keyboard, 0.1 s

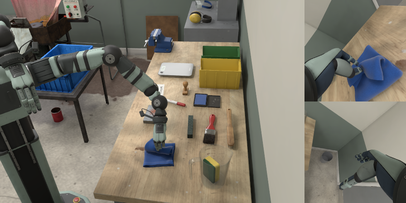R -395 488 743, 0 100 0, 55 0 -83, 81, tips 13 -10 103, 18 89 104, 3 90 105, -11 90 102. L -38 926 969, 0 100 0, 5 0 100, 0, tips 12 -29 104, 14 -45 105, 5 -38 53, -8 -36 47. Camera 980, -4 57 82, 100 7 0

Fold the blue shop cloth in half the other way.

L> a1 f5 s5 x1
